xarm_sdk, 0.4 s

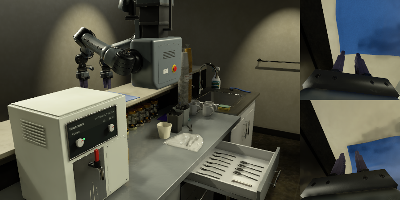R 611 -233 1188, 0 0 -100, -100 5 0, 32. L 587 31 1231, -1 0 -100, -98 21 1, 32. Base. Camera -846 1318 1667, 54 -80 -27, -83 -56 -2
right.set_servo_cartesian([611.2, -232.8, 1188.4, 179.9, 0.1, -93.0])
right.set_gripper_position(287)
left.set_servo_cartesian([587.0, 30.9, 1231.1, 179.6, -0.1, -102.0])
left.set_gripper_position(293)
base.move(0.0, 0.0, 0.0)

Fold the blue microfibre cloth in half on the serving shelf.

right.set_servo_cartesian([614.8, -233.6, 1168.2, 180.0, 0.1, -93.0])
left.set_servo_cartesian([616.0, 41.6, 1182.5, 180.1, 0.1, -93.2])
base.move(-0.1, 0.0, 0.0)
